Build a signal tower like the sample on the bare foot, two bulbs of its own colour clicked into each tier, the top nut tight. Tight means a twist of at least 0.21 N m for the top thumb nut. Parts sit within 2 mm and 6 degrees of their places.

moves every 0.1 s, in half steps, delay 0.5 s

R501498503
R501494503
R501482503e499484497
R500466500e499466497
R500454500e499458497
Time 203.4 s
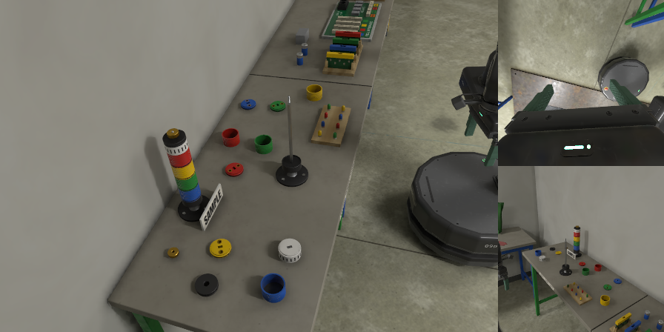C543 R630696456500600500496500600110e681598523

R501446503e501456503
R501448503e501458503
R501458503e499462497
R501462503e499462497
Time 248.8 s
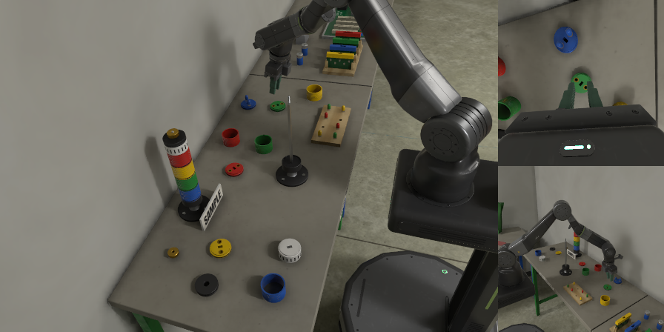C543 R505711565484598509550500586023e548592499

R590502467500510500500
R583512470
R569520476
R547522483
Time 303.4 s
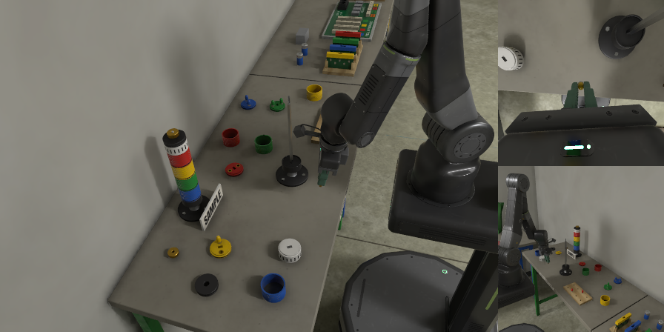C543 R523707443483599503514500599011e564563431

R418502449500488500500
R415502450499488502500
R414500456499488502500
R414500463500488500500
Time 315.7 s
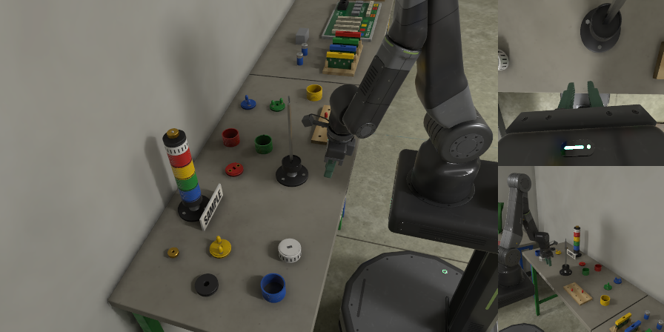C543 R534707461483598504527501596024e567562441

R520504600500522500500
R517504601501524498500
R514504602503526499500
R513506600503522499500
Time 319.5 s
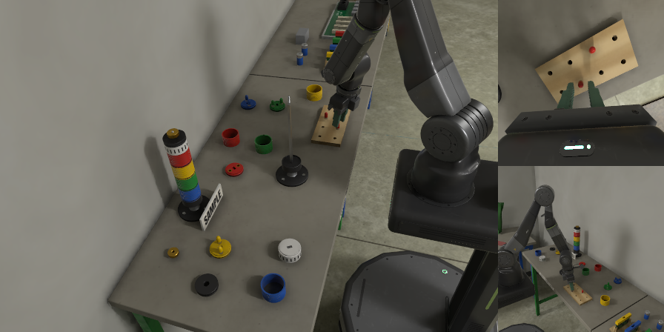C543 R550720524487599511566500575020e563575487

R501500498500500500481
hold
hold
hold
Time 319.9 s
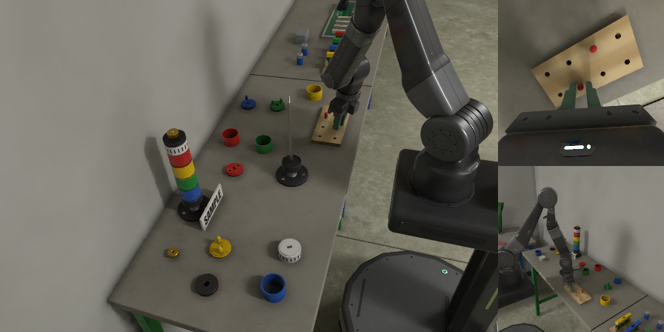C543 R550723524488599511566500575019e561577489

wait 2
R501494498
R501490498
R501484498
R499478497
R497468497
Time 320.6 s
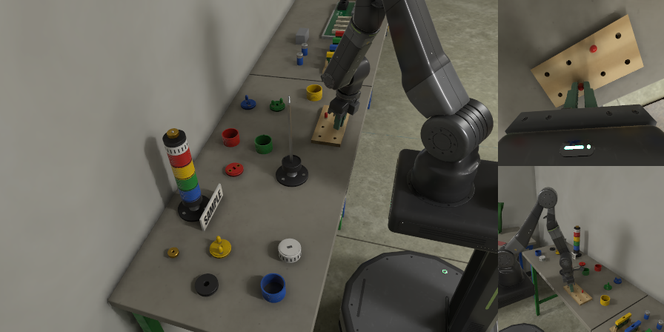C543 R550723524488599511566500575011e561577489

R493458497
R467450496
R436450496
R417466496500492500500
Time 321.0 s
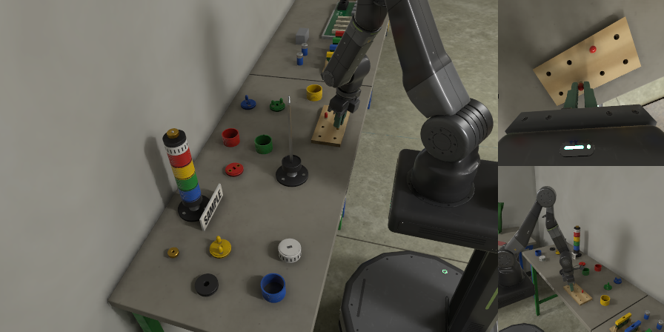C543 R550720524488599511566500575011e563575486

R407484499500484500500
R403494502499476502500
R405498502499470502500
R407496503501466503500
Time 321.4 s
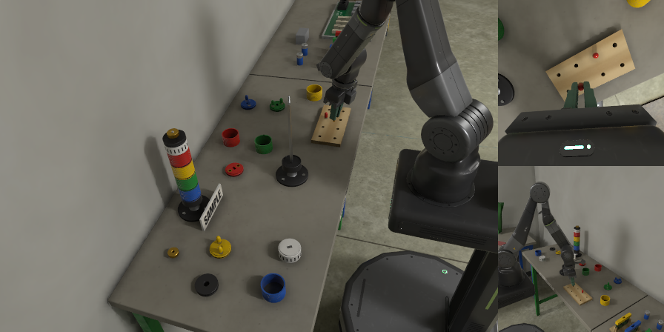C543 R543710524488599511566500575011e566569478

R410496500501466503500
R412496492500466500500
R412498481500466500500
R418500469499466502500
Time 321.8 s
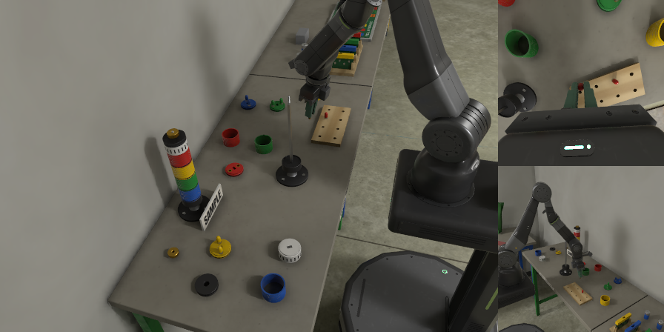C543 R521708524486599509552500585011e558572476

R424498454499464502500
R430496439500466500500
R433496427500468500500
R438498423499472502500
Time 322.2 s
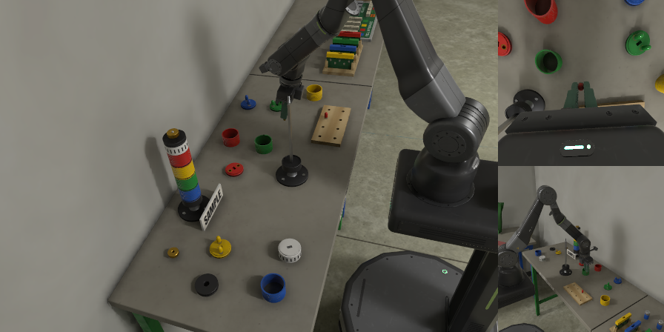C543 R501707523484599505528500596011e549577475

R442500423499474502500
R444500423500478500500
R443502425500484500500
R440510428500490500500
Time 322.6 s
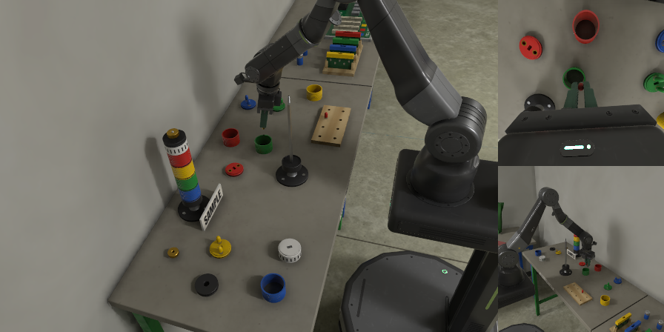C543 R485707510483599501502500600011e542580469

R443522436
R455528454499498502500
R473528473
R490526487
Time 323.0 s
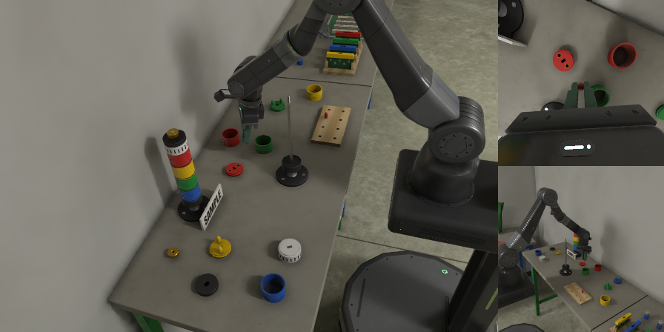C543 R472707493484599498486500599011e535582461

R497526497
R500524500
R501520503
R501512503
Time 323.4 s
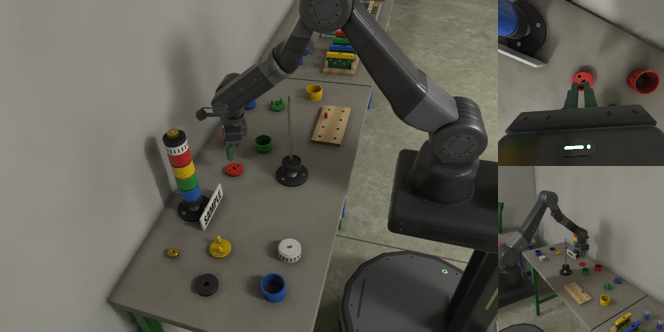C543 R461713483484599497483500599011e528588456

R502506501
R503502499
hold
hold
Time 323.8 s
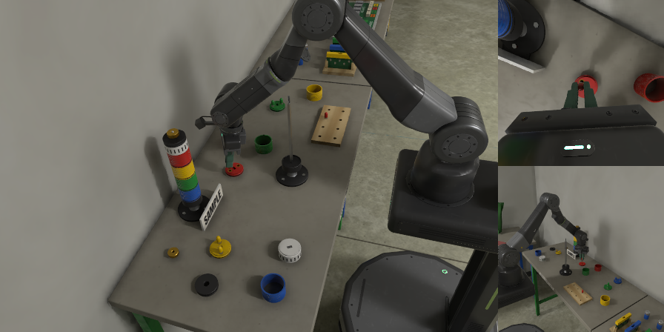C543 R461719482483599497483500599011e525591456

hold
hold
R504498502
hold
hold
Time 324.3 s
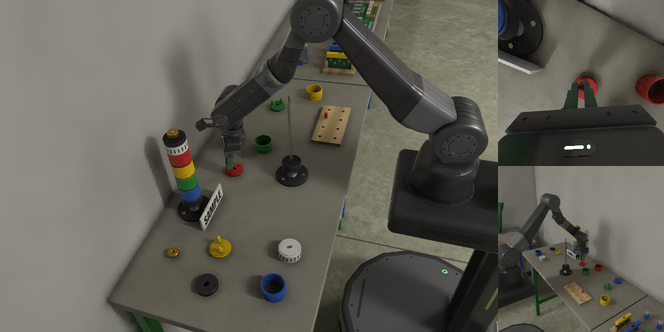C543 R461720482483599497483500599011e524591456

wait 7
R500500500
R500502500
hold
hold
R503498499
hold
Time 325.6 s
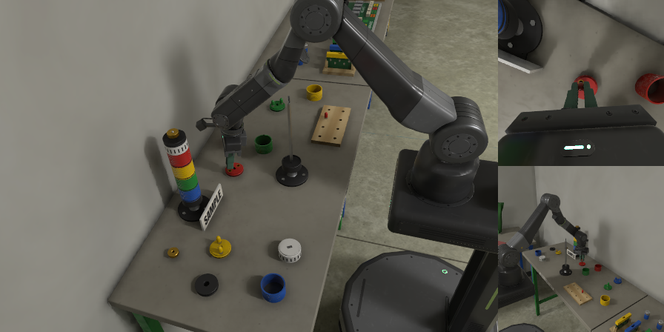C543 R461720483483599497484500599011e524592456

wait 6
R502500501
R500502500
R500504500
hold
R500502500
R500502500
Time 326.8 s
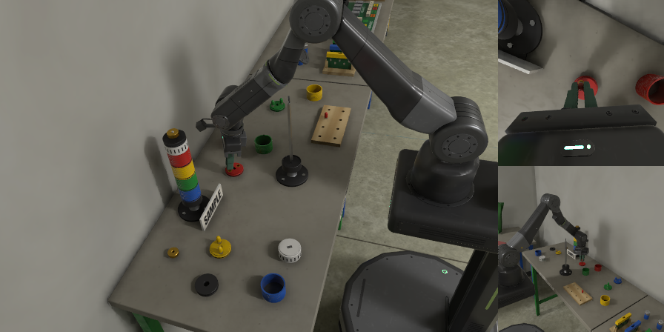C543 R461721483483599497483500599011e524592456

R502502501
hold
hold
hold
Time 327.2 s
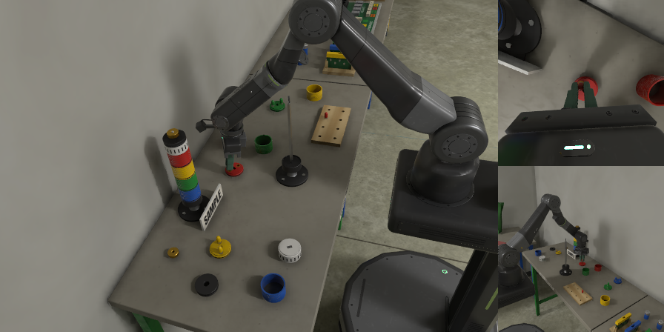C543 R460721483483599497483500599011e524592457

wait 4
R503504499
R503506499
R503508499
R503510499
R503510499
R503510499
R503510499
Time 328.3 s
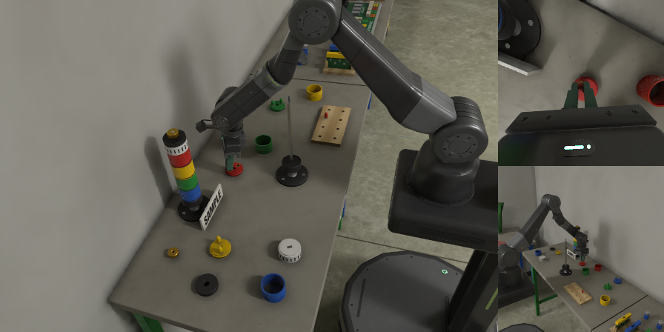C543 R460722483483599497484500599011e523593457

R503512499
hold
hold
hold
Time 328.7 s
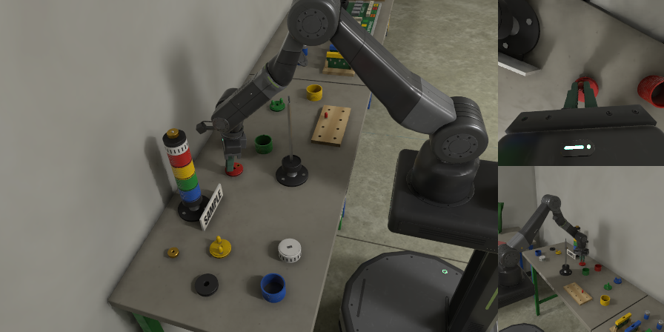C543 R460723483483599497484500599011e523593457

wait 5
R504506500
R503502499
R502500501
R503496499
R503494499
R503492499
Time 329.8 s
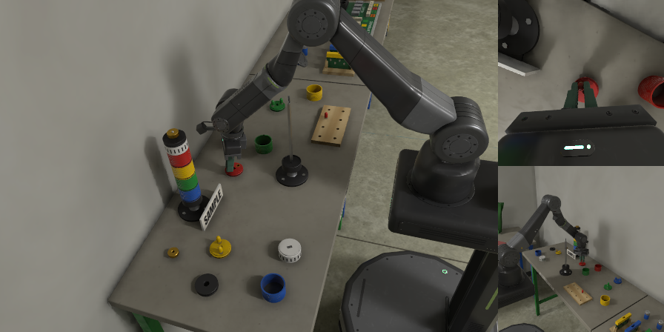C543 R460723483483598497483500599011e523594457

hold
hold
hold
hold
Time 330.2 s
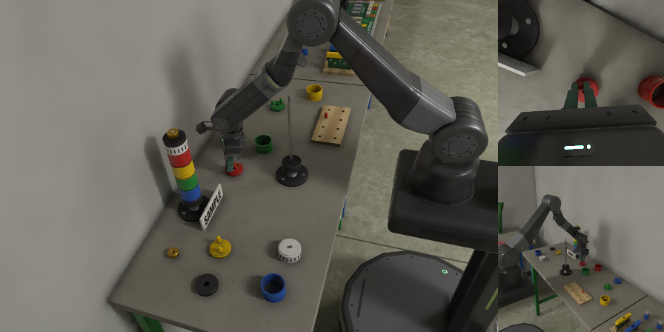C543 R460723483483599497484500599011e523593457

hold
R500500500
R500502500
R503502499
R503502499500500500514
R503500499500500500508
hold
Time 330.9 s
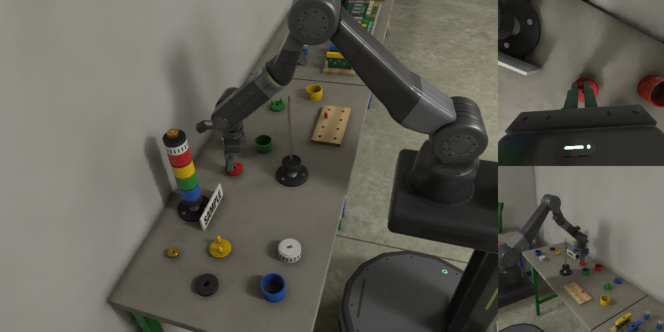C543 R460722483483599497484500599011e523593457

hold
hold
hold
hold
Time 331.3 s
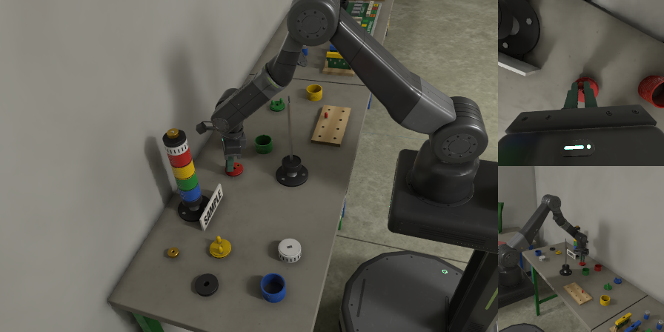C543 R460723483483599497484500599011e523593457

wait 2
R502486501
R504472502500500500504
R514456508
R528448521
R542450538500502500500
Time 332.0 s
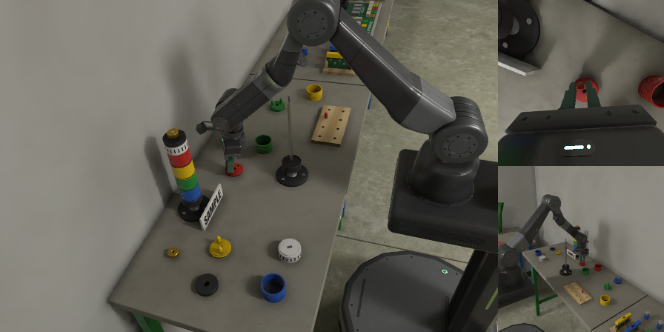C543 R460723483483599497484500599019e523593457

R556458553500504500505
R558464567500510500500
R557472575500516500497
R557482575500520500500
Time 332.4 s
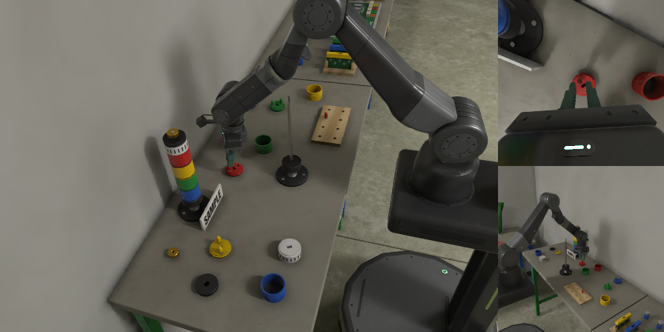C543 R463714485483599497484500599019e528588457

R560490572500522500500
R567494566500526500508
R575500563500530500500
R579502558502530501500
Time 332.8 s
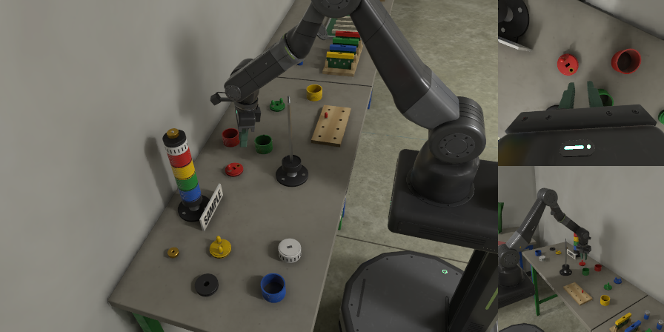C543 R475706499483599498491500600024e538581464

R582504553503532499500
R580504546501534498500
R578504541500534500500
R576504531500534500500
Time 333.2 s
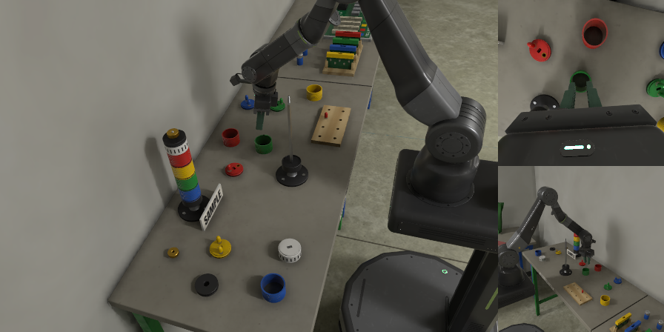C543 R490705514482598501511501599021e545578471

R571506522501534498504
R571508518503532499500
R573508517502532501497
R581512524500528500500
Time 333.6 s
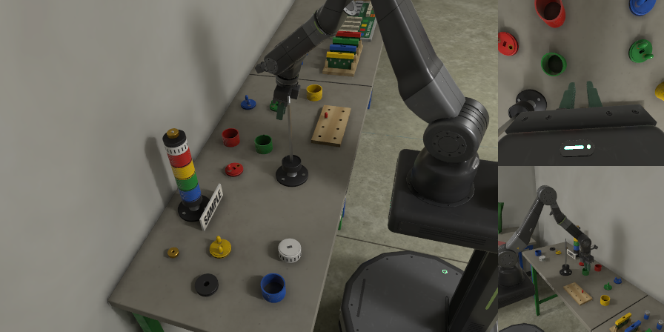C543 R507707525483598506536501593022e552575476

R585516530501522498500
R575524533501514498508
R560530533
R540526528500500500500
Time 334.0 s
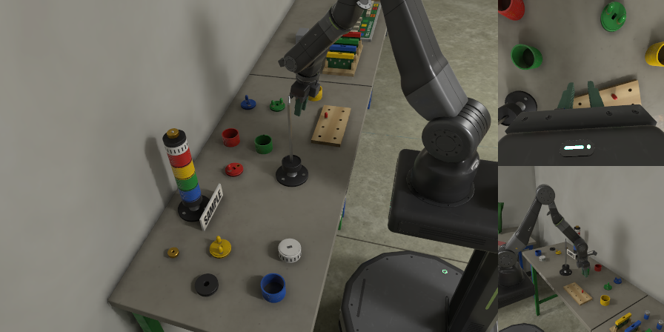C543 R523708530485598510558500581026e558574479

R524516519
R512508507
hold
hold
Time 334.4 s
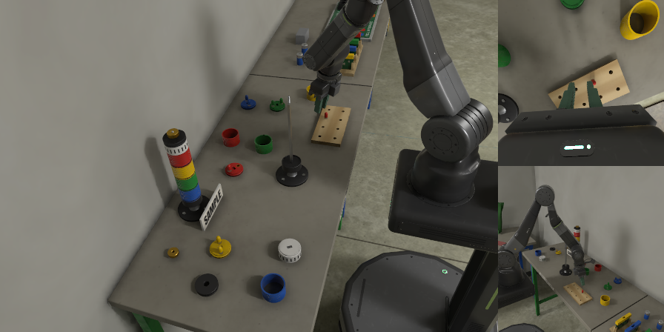C543 R541715538487598511567500574024e563575487

hold
hold
hold
hold
